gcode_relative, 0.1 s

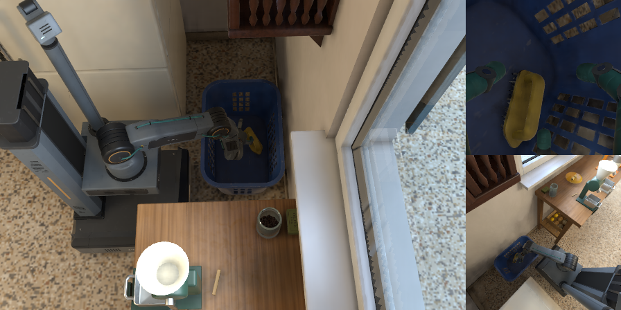R 522 336 169, 15 75 -64, 91 14 38, 94, tips 0 -52 146, 41 23 147, -57 34 142. Camera 480 -730 2212, 0 41 -91, 100 -3 -1

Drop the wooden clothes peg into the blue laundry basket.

G91 G1 X-0.2 Y-1.2 Z0.4 A0.0 B-0.1 C0.2 S81.4
M100 (middle) 1.3 -1.8 0.7
